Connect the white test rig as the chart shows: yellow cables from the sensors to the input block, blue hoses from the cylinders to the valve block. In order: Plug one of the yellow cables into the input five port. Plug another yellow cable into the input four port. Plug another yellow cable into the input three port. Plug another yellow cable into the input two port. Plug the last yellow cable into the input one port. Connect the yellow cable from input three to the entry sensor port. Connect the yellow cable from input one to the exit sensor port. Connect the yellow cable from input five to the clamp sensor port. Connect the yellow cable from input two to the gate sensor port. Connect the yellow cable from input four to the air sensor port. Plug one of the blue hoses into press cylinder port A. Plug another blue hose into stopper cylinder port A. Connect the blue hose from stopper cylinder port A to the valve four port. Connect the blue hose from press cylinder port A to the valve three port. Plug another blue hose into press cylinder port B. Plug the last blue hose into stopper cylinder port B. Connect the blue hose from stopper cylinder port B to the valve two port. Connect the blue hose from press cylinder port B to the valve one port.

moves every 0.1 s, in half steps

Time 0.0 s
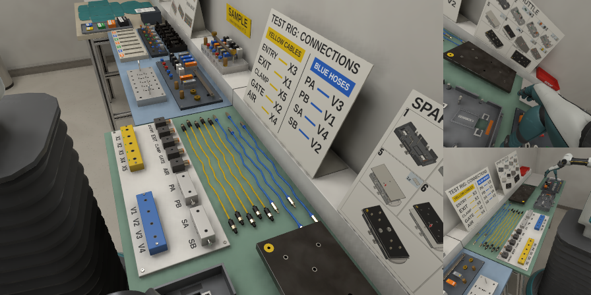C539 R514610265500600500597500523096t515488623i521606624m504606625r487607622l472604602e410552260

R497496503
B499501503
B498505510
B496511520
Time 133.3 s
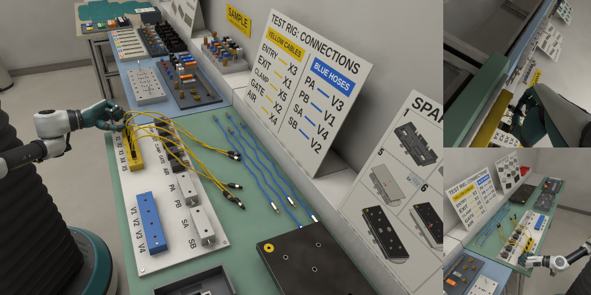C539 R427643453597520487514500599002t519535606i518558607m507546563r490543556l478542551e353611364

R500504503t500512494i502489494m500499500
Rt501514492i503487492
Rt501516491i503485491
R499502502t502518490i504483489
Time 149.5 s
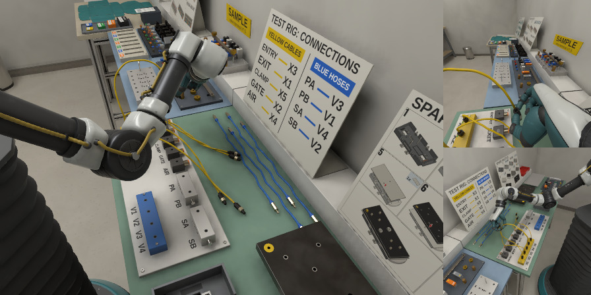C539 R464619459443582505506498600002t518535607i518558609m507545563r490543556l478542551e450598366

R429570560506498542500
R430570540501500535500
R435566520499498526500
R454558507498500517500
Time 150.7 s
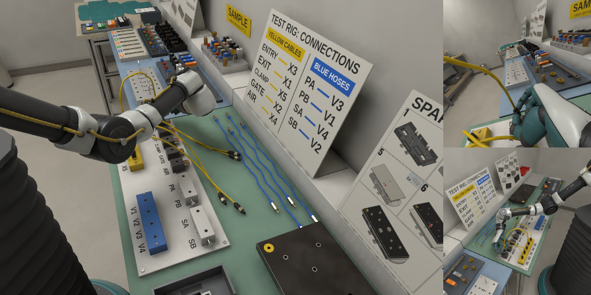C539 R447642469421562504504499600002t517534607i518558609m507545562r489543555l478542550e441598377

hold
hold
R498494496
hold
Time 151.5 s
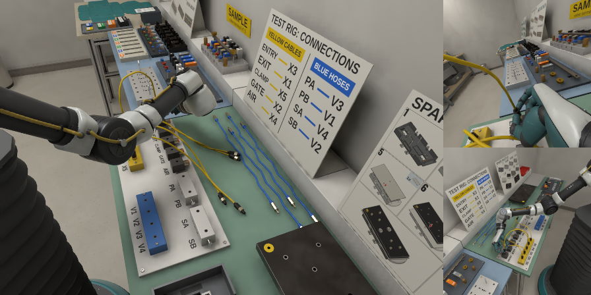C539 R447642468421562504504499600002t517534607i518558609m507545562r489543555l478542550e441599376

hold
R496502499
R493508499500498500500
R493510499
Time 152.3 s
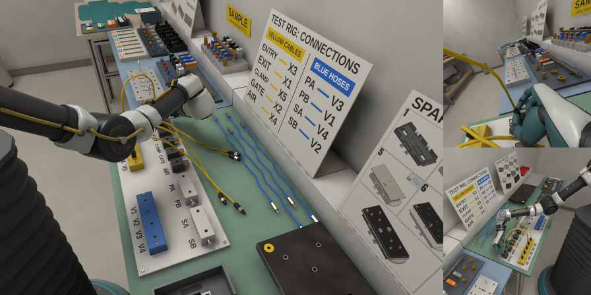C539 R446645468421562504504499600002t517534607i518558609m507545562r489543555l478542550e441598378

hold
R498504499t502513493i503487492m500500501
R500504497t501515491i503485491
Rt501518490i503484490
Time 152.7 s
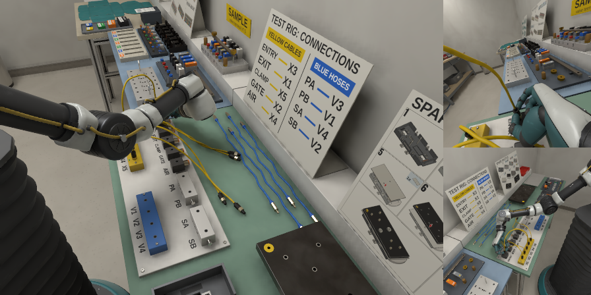C539 R447645468421562504504499600002t519534607i519558608m507545563r489543555l478542550e441597379

Rt501520488i503482488
R497502497500500500500t502522486i504480486
Rt502524484i504478484
hold
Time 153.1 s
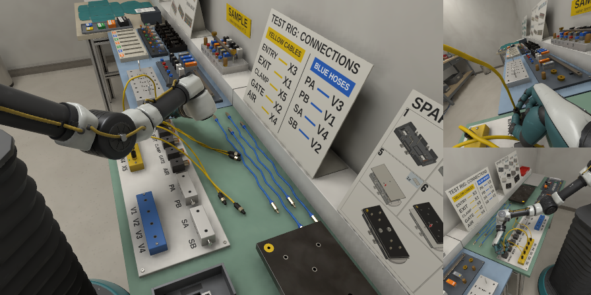C539 R447645468421561504503498600002t519534607i519558608m507545563r489543555l478542550e441597379

hold
R498502496502500501500
R498504496503500500500
R498508493504500498500
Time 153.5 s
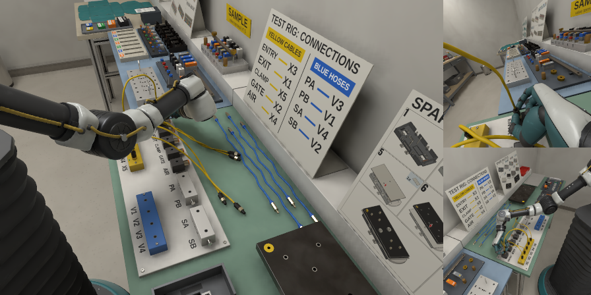C539 R447645468421561505503497600002t519534607i519558608m507545563r489543555l478542550e441597379

R498512493504500498500
R498514493504500501500
R499516492503500500500
R498518490503500500500
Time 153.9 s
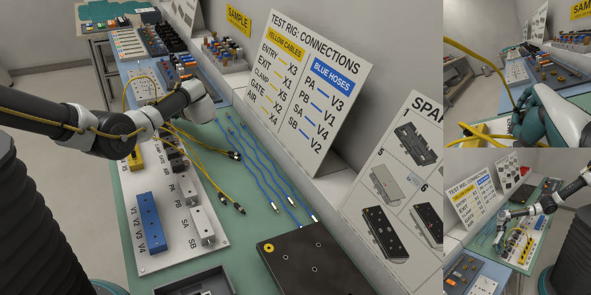C539 R447646468421561507503493600002t520535607i519558608m507545563r489543555l478542550e442597378

R498522490504500498500
R496524489
R496524489503500500500
hold
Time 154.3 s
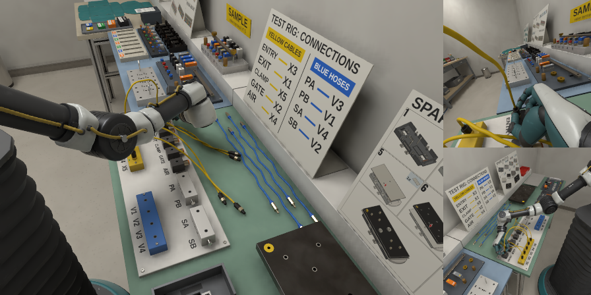C539 R447648468421561509503489599002t520535606i519559608m507545563r489543555l478542550e442597378

hold
hold
hold
hold
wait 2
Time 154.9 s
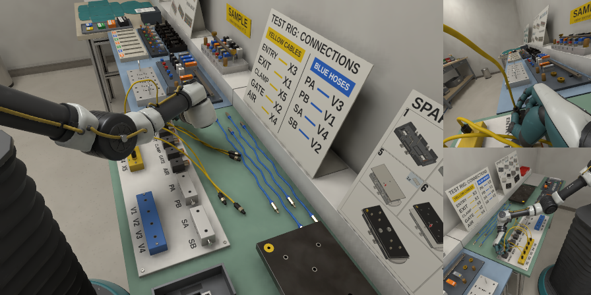C539 R447648468421561509503489599002t521535606i519559608m507545563r489543555l478542550e442597378

R495512493t500521487i503480486m500500501r500499501l500499501
R497506497t499511494i502489493m500499505r500500503l500500503
R497498500t497500499i499501498m500499506r501497507l501497507
R496492502t496495501i498505499m500498508r501498509l501498505
R499490502t496494501i497506500m500499507r500498507l500499503
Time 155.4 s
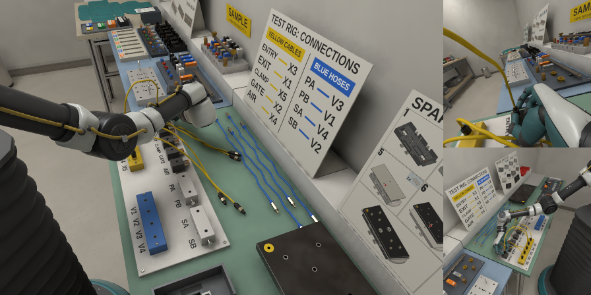C539 R447647468421561508503491600004t519533606i519560607m507544569r490541562l479540556e442597378

R506490500t497495501i498505501l500500502
R530480497498502499500t498497500i499502501
R556470493497504495500t499499499
R580474490489512482500t500500499i500499500l500500502
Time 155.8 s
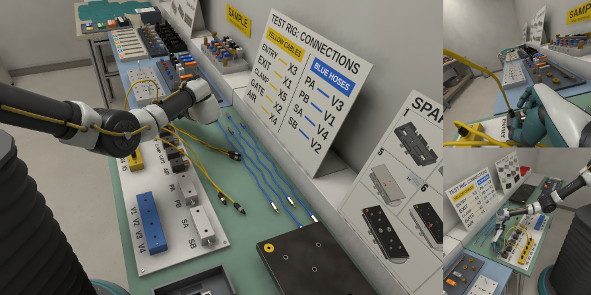C539 R453645468422562509504492600011t516528607i517565608m507543574r490540566l478540558e444595378

R593486488478520467500t501501500
R599486481476524458500t501502500l501500501
R603472470480522453500
R590466451482514447500
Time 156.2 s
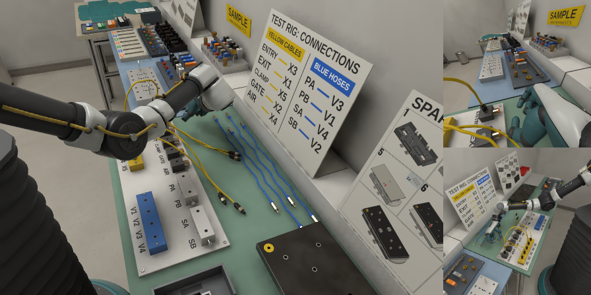C539 R473642465441580508517503598009t517530606i518564608m507543574r490540566l479540559e448595374

R577468437481508443500
R572480427479508442500
R580494421480510440500
R578516422480512438500
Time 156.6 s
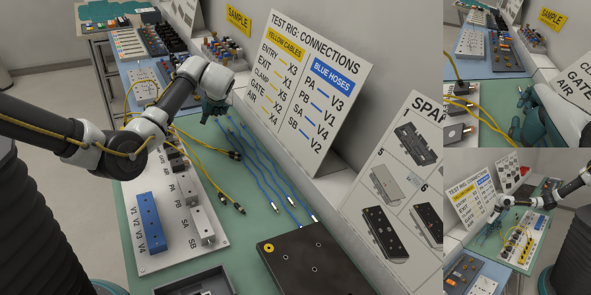C539 R490639451476597500526507596008t517530606i518564608m507543574r490540566l479540559e449600364

R573532429482516436500
R568536437483518435500
R570528444487520433500
R568520450489518434500
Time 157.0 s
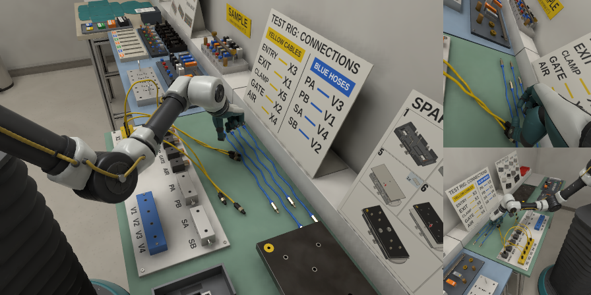C539 R507645438517598489540503592008t517530606i518564608m507543574r490540566l479540559e444606356

R562518456489514440500
R550514464488506450500
R538512472489502458500
R523508480491498468500
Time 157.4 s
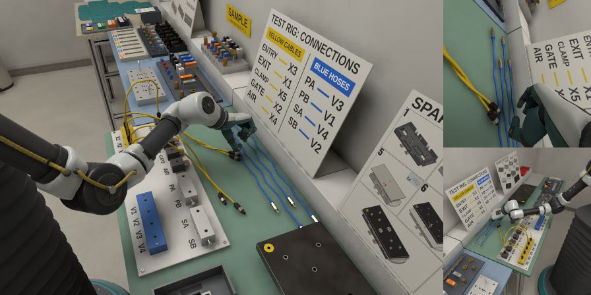C539 R519648430549585481545494589008t517530606i518564608m507543574r490540566l479540559e439609353

R512506486494498479500
R504502493496498489500
hold
R497498500
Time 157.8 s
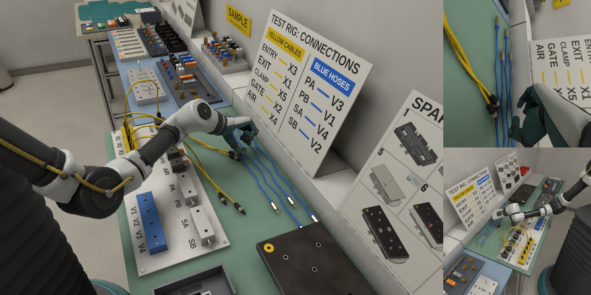C539 R521649429557579479544493590008t517530606i518564608m507543574r490540566l479540559e438610352

hold
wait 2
R504510495502496504500
R511522494502492507500
R512532492502492504500
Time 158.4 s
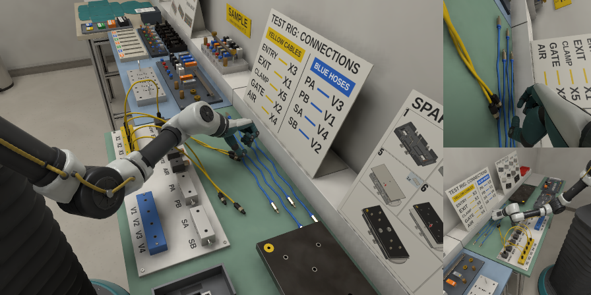C539 R522651428555581481542493591008t517530606i518564608m507543574r490540566l479540559e439610351

R507528495
R500522497
R494514500500500500500
R483508507
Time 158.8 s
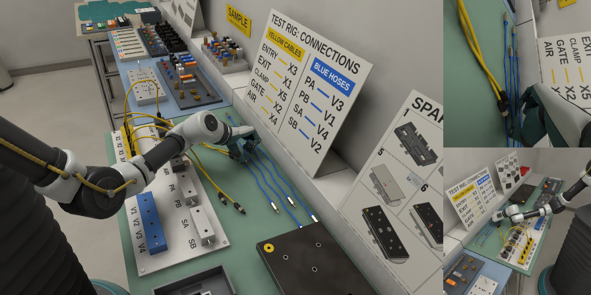C539 R523657428555581482540493591008t517530606i518564608m507543574r490540566l479540559e439610352

R471502512
R463498515
R457498516
R457500516
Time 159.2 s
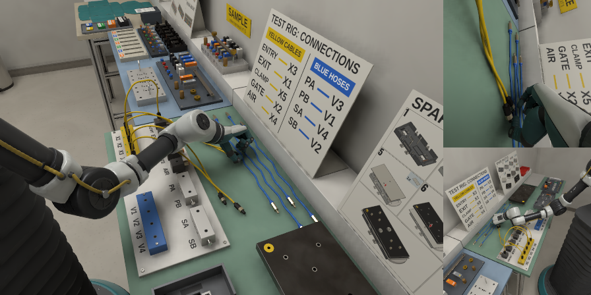C539 R517657431555581482540493591008t517530606i518564608m507543574r490540566l479540559e435611353

R456500517
R459500517t501500500
R461502517
R474502509
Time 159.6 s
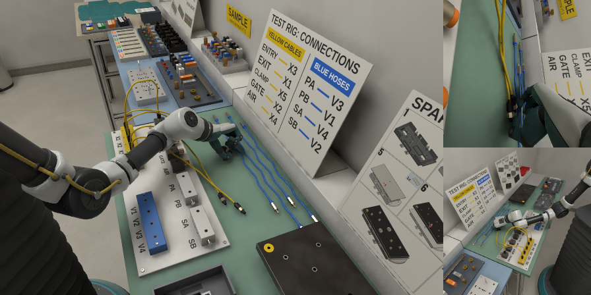C539 R509658434555581482540493591008t517530606i518564608m507543574r490540566l479540559e430613354

R489500501
R504498493499500502500
R512496486496500502500
R512496484495500503500
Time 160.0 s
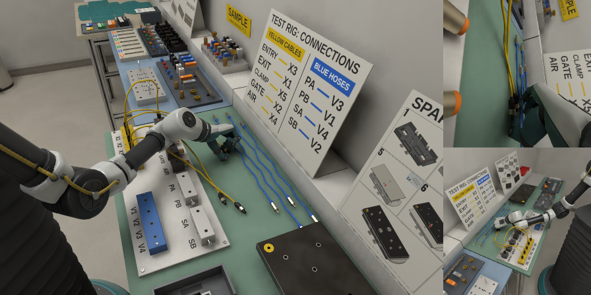C539 R509659433554582481540495591008t518530606i518564608m507543574r490540566l479540559e430613354

R505496483492500503500
R498498485493500502500
R495498488494500500500
R497500492
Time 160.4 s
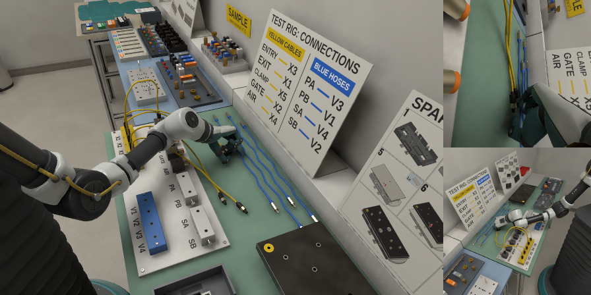C539 R510659430553581477540499592008t518530606i518564608m507543574r490540566l479540559e431613353

R498500499499500502500
R499500502
hold
hold
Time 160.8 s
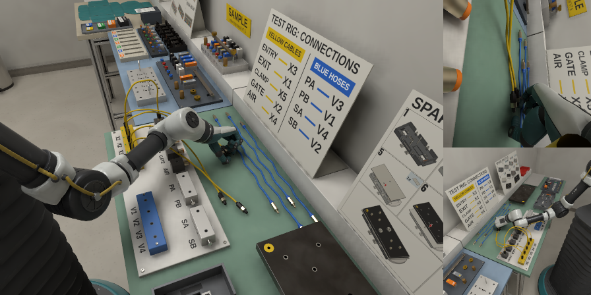C539 R510659430553582477540500592008t518530606i518564608m507543574r490540566l479540559e431613353

hold
hold
hold
R500496494
R501492490500502500500
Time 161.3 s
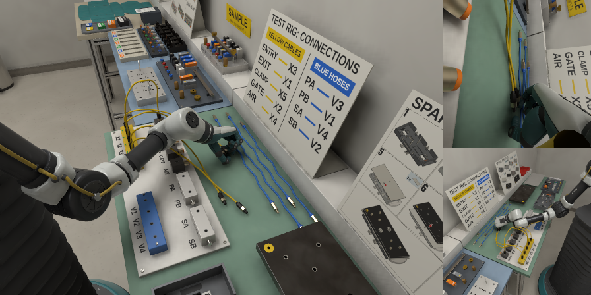C539 R510659429553582477540500592008t518530606i518564608m507543574r490540566l479540559e431613353

R499492489503512503500
R498492493506524505500
R494494495508532507500
R494494498509536508500
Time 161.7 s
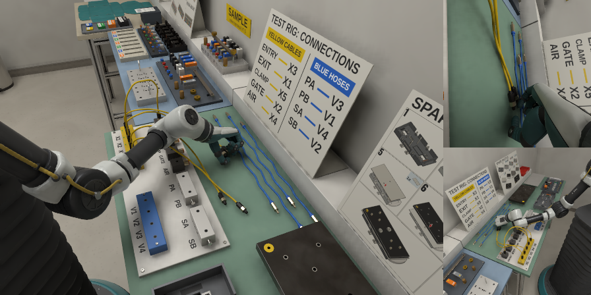C539 R509658428546585472554498584008t518530606i518564608m507543574r490540566l479540559e431613354

R493494496508536509500
R493496496508534509500
R493496496506534508500
R494496495508534507500
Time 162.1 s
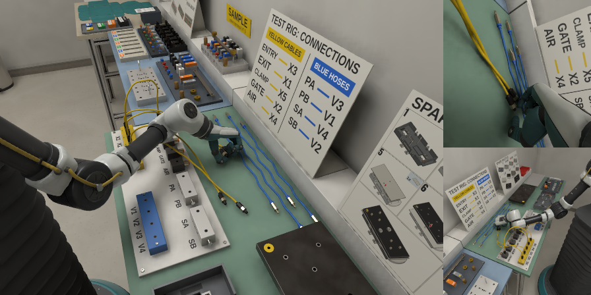C539 R508659427533589467572498569008t518530606i518564608m507543574r490540566l479540559e431612358

R494494495508536507500
R494494495508534509500
R494496495508534509500
R494496498508532507500
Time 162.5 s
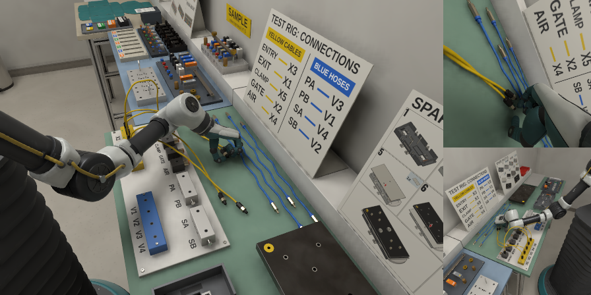C539 R507658426520592466586500550008t518530606i518564608m507543574r490540566l479540559e431610363

R486498507505522504500
R481498518
R479500527
R483498528
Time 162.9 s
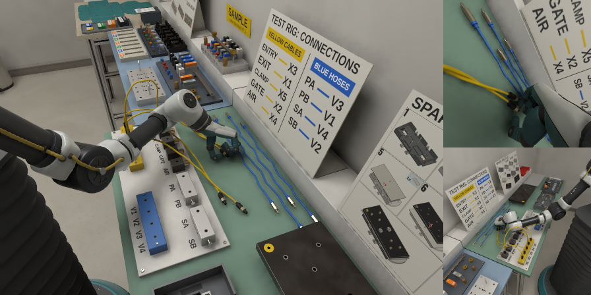C539 R504659430517593466590500544008t518530606i518564608m507543574r490540566l479540559e430609367

R485498527
R489498519
R492500509
R496500502
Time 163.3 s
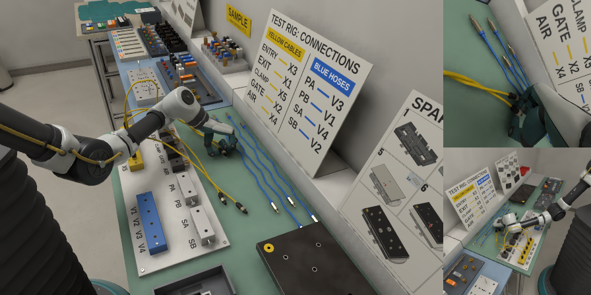C539 R502659433517593466590500544008t518530606i518564608m507543574r490540566l479540559e429608371

R498500496
hold
hold
hold
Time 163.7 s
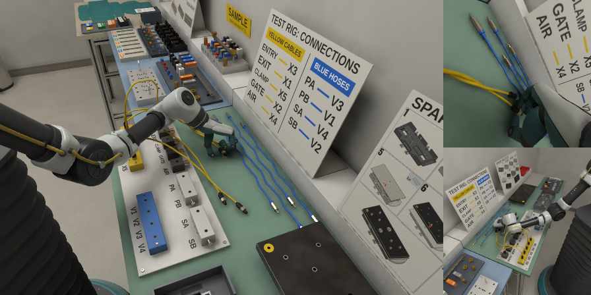C539 R502660433517593466590500544008t518530606i518564608m507543574r490540566l479540559e429608371

hold
hold
Rt500505500i501495500
R498494499
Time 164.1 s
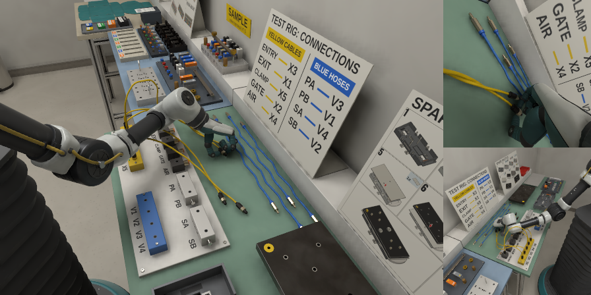C539 R502659433517593466590500544005t518532606i518561608m507543574r490540566l479540559e429608371

Ri501495500
Rt500499500i500499500
Rt500505496i501492495m500500499r500500499l500500499
Rt502514491i503485490m500500497r500500497l500500497
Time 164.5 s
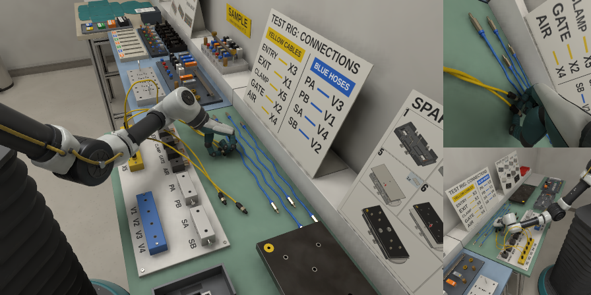C539 R502659433517593466590500544002t518534605i518558607m507543573r490540565l479540559e429608371

Rt503520487i504481487
Rt502518490i504483489m500500497r500500497l501500498
R497490497t501515493i503485492m500500497r500500497l501501498
R499484492500496500500t500509496i502489495m500500497l501501498
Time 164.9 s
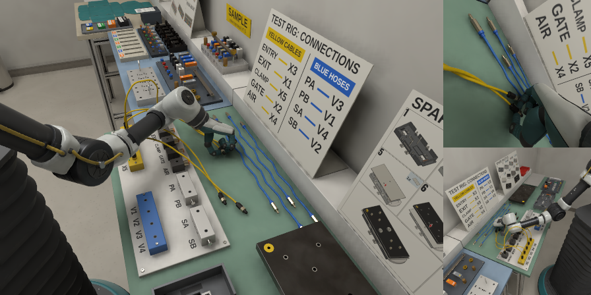C539 R502659433517593466590500545000t518535605i518558607m507543569r490540561l479540555e429608371

R504482477500488500500t500508497i502491496m500500497r500500497l500500498
R509482463500480500500i502491495m500500497l500500498
R512484450500474500500m500500497r500501497l500500498
R513488442500468500500
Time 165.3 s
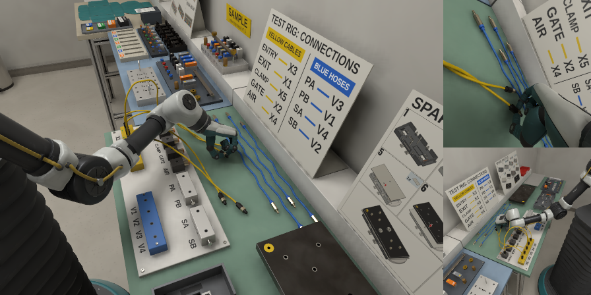C539 R505656425521593469582500557001t518535606i519558608m507543565r490540558l479540553e430611361

R513496440500466500500i501490494m500501498r500501498l500501498
R513502442500466500500
R511506451500472500500
R508510464500480500500m500501499r500501499
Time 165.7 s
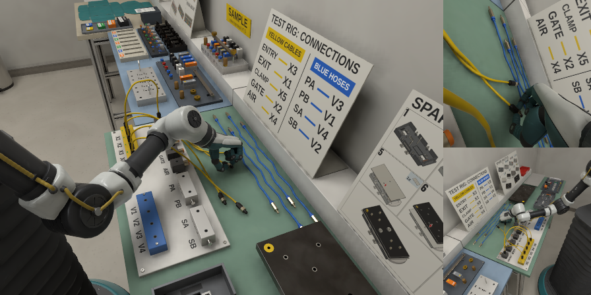C539 R508657415527593474569500573001t518535606i518558608m507544564r490541557l478541551e435613344

R503508481502490501500
R501504493
Rr499502499
R497500500
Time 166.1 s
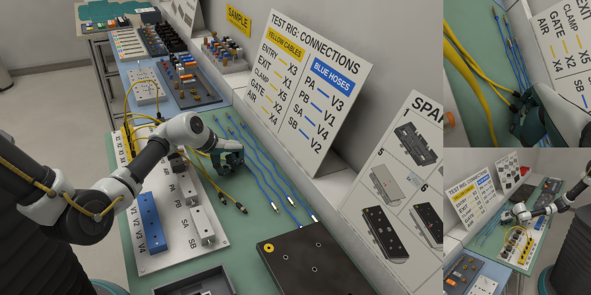C539 R508659414527593475566500575001t518535606i518558608m507545563r490543556l478541551e436613339

hold
hold
hold
Rt500504498i501495497
Rt500500501i500499500
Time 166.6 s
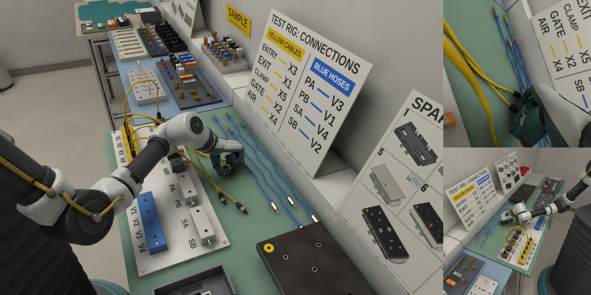C539 R508659414527593475567500575002t518535606i518558608m507545563r490543556l478541551e436613340

Rt500498500i500502500
Rt500496501i499504500
Rt500496501
Rt500498500i499504500m500500501r500500501
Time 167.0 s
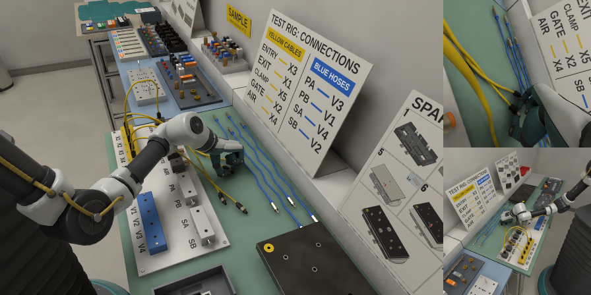C539 R508659414527593475567500575008t518531607i518562608m507545563r490543556l478541551e436613340

Rt500500499i500502500
hold
Rm500499502r500499501l500499501
Rr500499501
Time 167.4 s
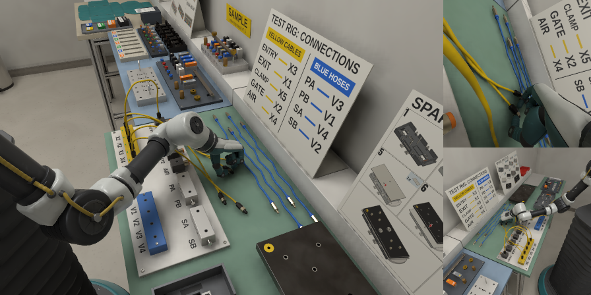C539 R508659414527593475567500575009t518530606i518564608m507545564r490543557l478541551e436613340

R498494499r500499501l500500501
R498488499l501500501
R499474504m500500502r500500502l501500502
R499454513503498500500m500500505r500498503l501498503
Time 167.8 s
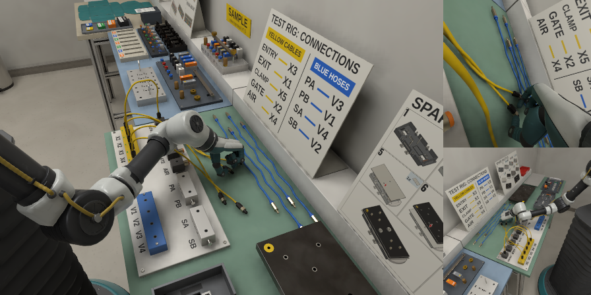C539 R508657414527593475567500575008t518530606i518564608m507544566r490542558l478541553e437613339

R507450535m500500506r500497504l501498503
R514464563504494498500m500500505r500498504l501498503
R509476587501498496500m499500503r500500502l500500502
R488478601495504493500m499500502r500500502l500500502
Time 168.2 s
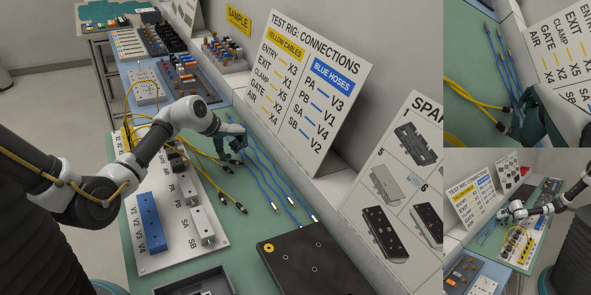C539 R510650424529593478565498576008t518530606i518564608m506544573r490539563l479538557e437611349

R468478597491508486500t500499500r500500502
R454480582489506479500m500500501l501500502
R461488556487502475500r500501502
R478498534488498474500
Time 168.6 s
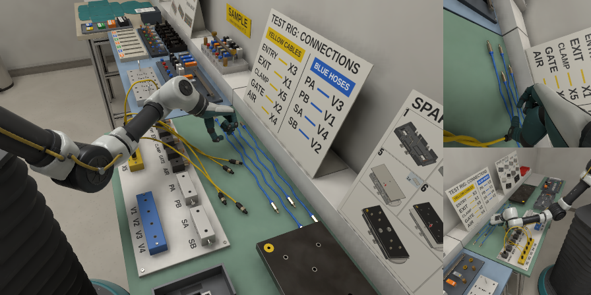C539 R504647440538588470568496574009t518530606i518564608m506544574r490540565l479538559e428609369

R495506514489496477500l500501501
R503512503490496484500
R501508498494496492500
R500504497
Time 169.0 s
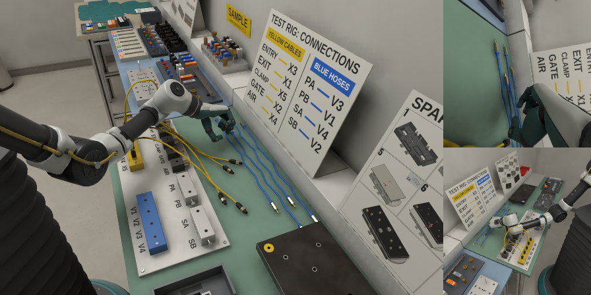C539 R505649442548580465565494575009t518530606i518564608m506544574r490540566l479539560e426609371

hold
hold
hold
hold
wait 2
